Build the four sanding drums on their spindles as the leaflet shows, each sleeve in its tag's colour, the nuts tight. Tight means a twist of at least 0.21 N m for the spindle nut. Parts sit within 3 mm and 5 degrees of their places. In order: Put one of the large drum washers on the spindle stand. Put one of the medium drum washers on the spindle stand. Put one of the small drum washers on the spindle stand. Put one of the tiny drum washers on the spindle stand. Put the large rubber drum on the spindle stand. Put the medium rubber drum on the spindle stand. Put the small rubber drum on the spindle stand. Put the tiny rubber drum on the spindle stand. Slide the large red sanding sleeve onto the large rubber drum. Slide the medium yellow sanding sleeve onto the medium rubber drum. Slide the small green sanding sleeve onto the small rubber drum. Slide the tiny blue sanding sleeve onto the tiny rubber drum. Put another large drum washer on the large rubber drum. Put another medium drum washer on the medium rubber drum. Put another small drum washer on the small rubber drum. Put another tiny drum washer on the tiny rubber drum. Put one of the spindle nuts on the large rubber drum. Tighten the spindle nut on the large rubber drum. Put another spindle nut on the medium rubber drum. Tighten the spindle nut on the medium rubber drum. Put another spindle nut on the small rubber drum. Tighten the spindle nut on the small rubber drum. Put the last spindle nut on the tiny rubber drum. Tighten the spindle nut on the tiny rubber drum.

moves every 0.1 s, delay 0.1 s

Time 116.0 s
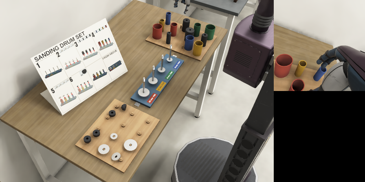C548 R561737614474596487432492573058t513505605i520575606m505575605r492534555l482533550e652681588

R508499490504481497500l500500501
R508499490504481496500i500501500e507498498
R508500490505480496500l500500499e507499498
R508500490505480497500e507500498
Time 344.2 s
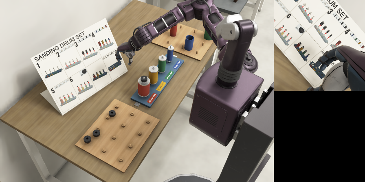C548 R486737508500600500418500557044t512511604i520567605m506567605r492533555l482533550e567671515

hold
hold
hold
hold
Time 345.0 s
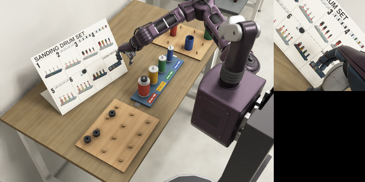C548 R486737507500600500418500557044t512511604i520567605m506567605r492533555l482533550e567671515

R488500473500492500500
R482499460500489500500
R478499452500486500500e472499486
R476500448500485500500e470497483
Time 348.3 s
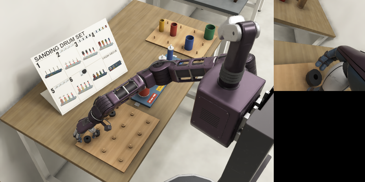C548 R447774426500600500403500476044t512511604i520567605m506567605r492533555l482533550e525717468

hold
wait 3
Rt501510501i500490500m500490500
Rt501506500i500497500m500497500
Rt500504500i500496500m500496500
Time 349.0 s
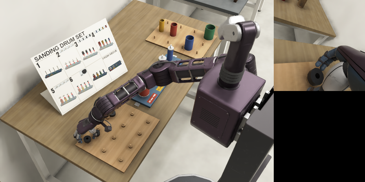C548 R447775426500600500403500476040t512513604i520565605m506566605r492533555l482533550e525718467

Rt500504500i500496500m500496500
Rt500503500
Rt500503500i500496500
Rt500505499i500497499m500498499
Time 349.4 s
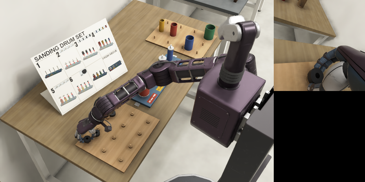C548 R447775426500600500403500476028t513519604i520559606m506559605r492533555l482533550e525718467

Rt501514496i499493498m499494497r500500498l500500498
Rt502523493i499489497m499490496l501500498
Rr500500497
R500495499t502522493i498487497m500489497l501500498
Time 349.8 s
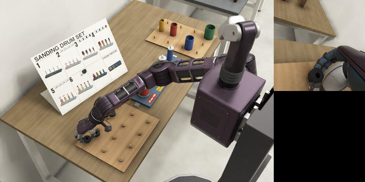C548 R447775426500600500403500476025t513521604i520558605m505558605r492533554l482533549e525718467

R500487499r500500498
R501474500r500500498l500500498
R502459502t502520494i498489497m500491497r500500498l500500498
R506449505t501516495i499491497m500493497r499500498e498472520
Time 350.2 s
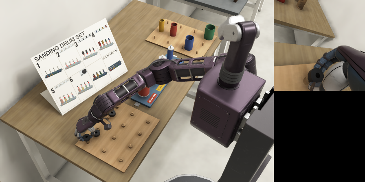C548 R447770426500600500403500476024t513521604i520558606m505557605r492533551l483533547e525715469

R510444511t501512497i499493498m500495498r499500498l500500498
R515451516500498500500t501509498i499495499m500496499r500501498
R519461521500494499500t501508498m500497499l500501499
R522473525500489499500t501511498i499494499m500495499r500501499l500501499
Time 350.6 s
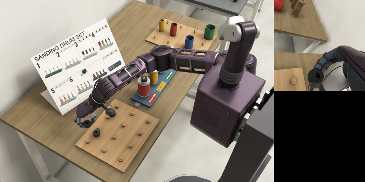C548 R450749430499600500403499475025t513520604i520558605m505558605r492533549l482533544e526705479

R523484527500484499500t501514497i499492498m500494498
R527492532500482500500t501518495i499490497m500492497r499501499l500501499
R533497538500481500500e533500539
R537499543500481499500t501516495r500501499e538501539
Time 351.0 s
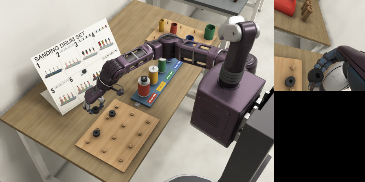C548 R458741440500600500408500460025t513520604i520558605m505558605r492534548l482534544e534701492

R539500546500481499500i499492498r500501499e540501536
R539501545499481499500
R538501544499481499500t502518495i499491497l500501500
R538501544500481499500t502519494i498490497m500491497r500501500
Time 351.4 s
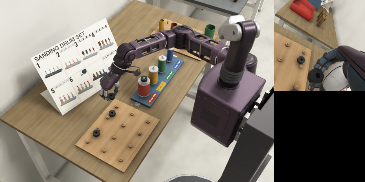C548 R475741460499600500424500435025t512520604i520558605m505557605r492535547l482535543e550702507

R538500545500482500500t502520494
R539501545500481499500t502521494
R539501545500481499500t502522493i498489497m500490496e532495514
R538501545500481499500e529485513
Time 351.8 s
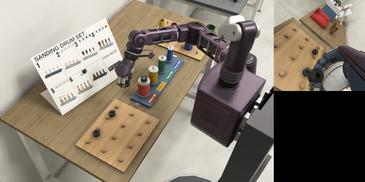C548 R490741478499600500443500418024t512521604i520558605m505557605r492536547l482535543e565704515

R538500545500481499500t502520494i499489497m500491497e528477512
R538500545500481500500t502519494i499490497m500492497e524477509
R537500544500482500500t502518495i499490498e520477507
R533501539500482499500t502516496i499491498m500493498e514477504
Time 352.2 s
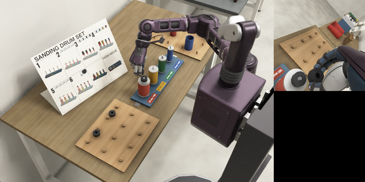C548 R506741496500600500466500406024t512521604i520558605m505557605r492536547l482535543e577696519

R526503531501483499500t502515496i499492498
R520504524501488499500t501514497m500494498
R515509518t501512497i498493498m500495498
R511509512500499500500e503492500
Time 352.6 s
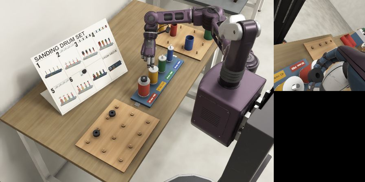C548 R517742510500600500488500401025t513520604i520558605m505558605r492536547l482535543e580688521

R506505505t501514497
R502500501t502517496i499491498m500493498
Rt502520494i499490497m500491497
Ri499489497
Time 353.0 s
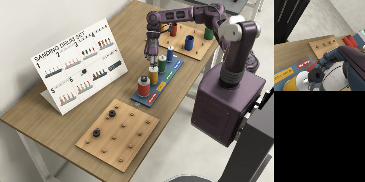C548 R520744513500600499489499401025t512520604i520558605m505558605r492536547l482535543e581686521

R500501499t502518494i499490497m500492497
R500504499t501517495
R500507499e496499500
R500507499t501516496i498491498m500493498e496498500
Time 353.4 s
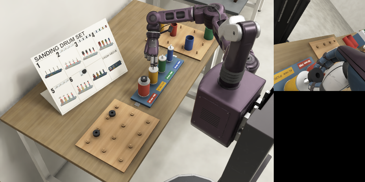C548 R520745513500600500489500401024t513521604i520558605m505558605r492536547l482535543e581686521

R499505499e498496499
R500505498
R500504498t502516496
hold
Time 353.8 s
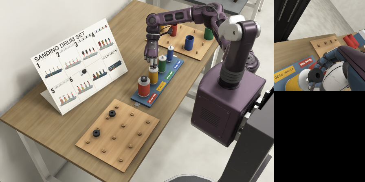C548 R520748513500600500489500401025t512520604i520558605m505558605r492536547l482535543e580685520

Rt502514496i499492498m500494498
Rt502513497
Ri499493498
Rt501514496i498492498
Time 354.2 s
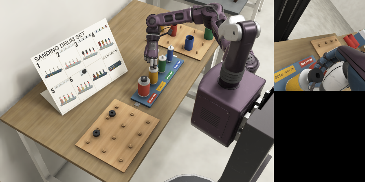C548 R520748513500600500489500401025t513520604i520558605m505558605r492536547l482535543e580686520

R500501499t502519494i498490497m500492497
R500503499t502520494i498489497m500491497
R500505499
R500505498
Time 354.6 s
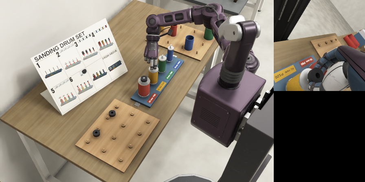C548 R520749513500600500489500401025t513521604i520558605m505558605r492536547l482535543e580686520

R500504498500511500500
R500502499501530500500
R501501499501546500500e539494504
R501501499500553500500
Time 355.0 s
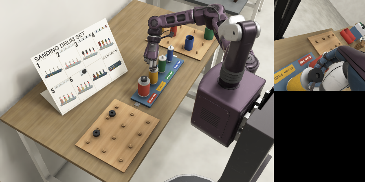C548 R520751513500600500472500404024t513520604i520558605m505557605r492536547l482535543e584687521

R500501499499553500500e536487500
R500501499500552500500
R500501499500547500500e516473496
R500501499500538501500
